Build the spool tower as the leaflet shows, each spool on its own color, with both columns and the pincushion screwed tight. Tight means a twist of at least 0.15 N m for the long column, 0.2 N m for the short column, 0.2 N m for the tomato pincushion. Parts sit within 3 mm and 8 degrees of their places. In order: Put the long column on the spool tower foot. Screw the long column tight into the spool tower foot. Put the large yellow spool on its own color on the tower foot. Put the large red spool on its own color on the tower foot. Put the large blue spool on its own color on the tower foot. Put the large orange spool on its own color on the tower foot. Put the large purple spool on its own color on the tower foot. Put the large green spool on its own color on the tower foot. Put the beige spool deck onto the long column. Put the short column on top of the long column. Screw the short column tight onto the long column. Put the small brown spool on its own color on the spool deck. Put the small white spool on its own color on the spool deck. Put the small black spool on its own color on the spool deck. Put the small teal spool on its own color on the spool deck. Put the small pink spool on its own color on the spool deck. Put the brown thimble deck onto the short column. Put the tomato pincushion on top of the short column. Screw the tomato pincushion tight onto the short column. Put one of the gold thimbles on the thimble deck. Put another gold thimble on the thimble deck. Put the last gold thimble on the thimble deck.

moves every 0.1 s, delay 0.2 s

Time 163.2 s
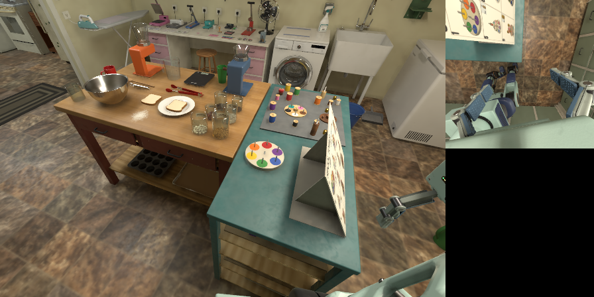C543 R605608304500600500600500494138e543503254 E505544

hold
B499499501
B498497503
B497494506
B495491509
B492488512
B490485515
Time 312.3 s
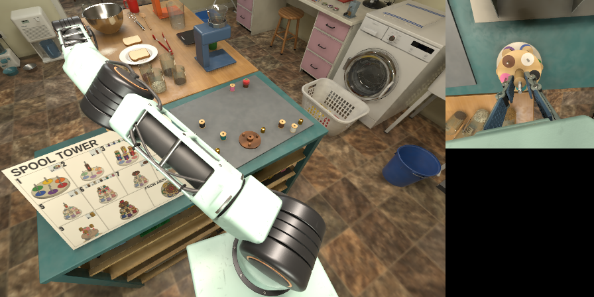C554 R400636388499600499427499432026e455562320 E482554

R501503500500501500515
R501502500500498500508
R500501500500482499500
R500499500500464500500
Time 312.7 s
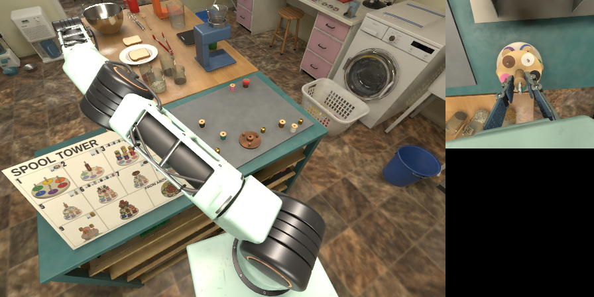C554 R400637388499600499427499432032e455562319 E482554

R500499501500454500500
R500499500500449500500
R500500500500446500500
R500500500500446500500
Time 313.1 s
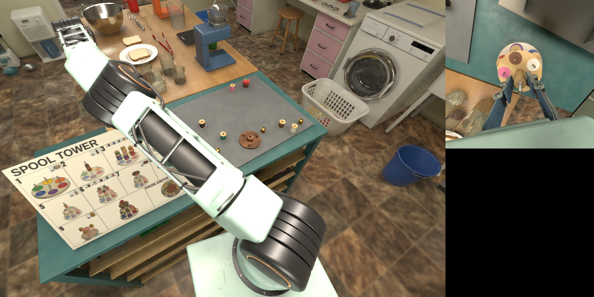C554 R400637388500600499475499403035e455562320 E482554

R500500500500446500500
R500500500500446500500
R500500501500445500500
R500500501500445500500
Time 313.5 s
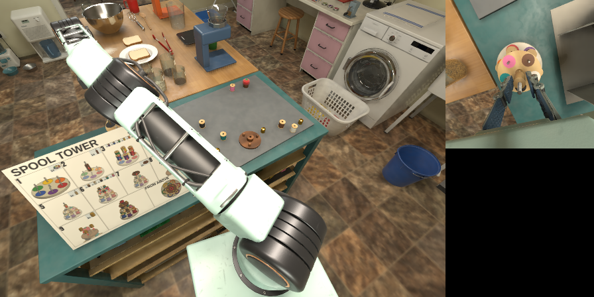C554 R400637388501600500554499416035e457561322 E482554

R500500500500446500500
R500500499500445500500
R500500499500445500500e501497500
R500500500500445500500e501497500
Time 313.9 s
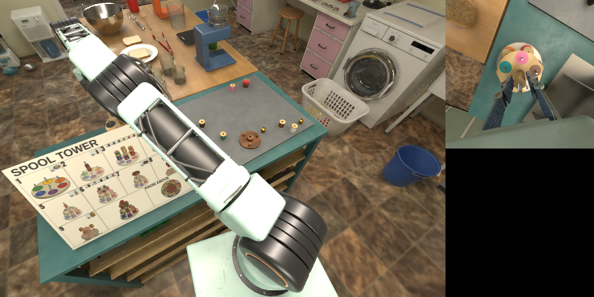C554 R400637388501600501599499483035e458560323 E482554

R499500500500446500500e502497502
R500499500500446500500e503497503
R500500500500446500500
R500500500500445500500
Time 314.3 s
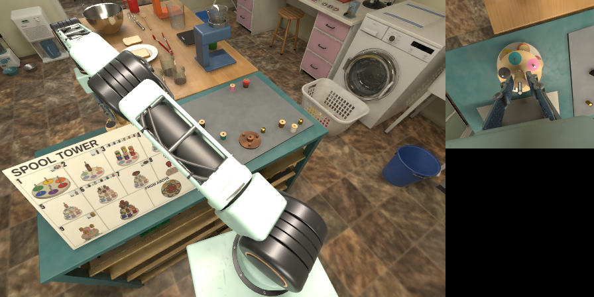C554 R400637388500600501579499562035e459559323 E482554

R500500500500445500500
R500500500500446500500
R500500500500446500500
R500500500500446500500
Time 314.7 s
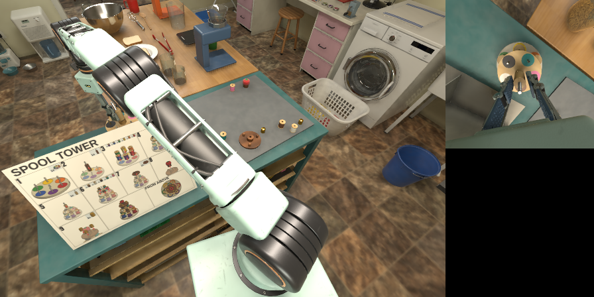C554 R400637388499600501507499600035e461557325 E482554

R500500500500446500500
R499500500500446500500
R500500500500447500500
R500500500500446500500
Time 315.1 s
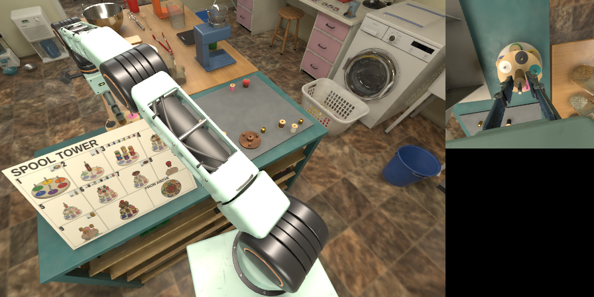C554 R400637388499600500431499573035e463557327 E482554

R500500500500445500500
R500501499500446500500
R500501499500446500500
R500500500500450500500
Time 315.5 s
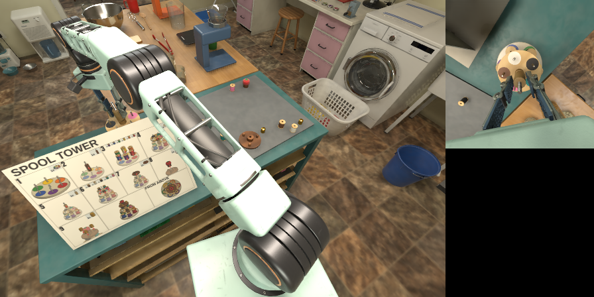C554 R400637388499600499401499487035e465558329 E482554

R500500500500464500500
R500500500500479500500
R501500500500487500500
R501501499500488500500e509503510
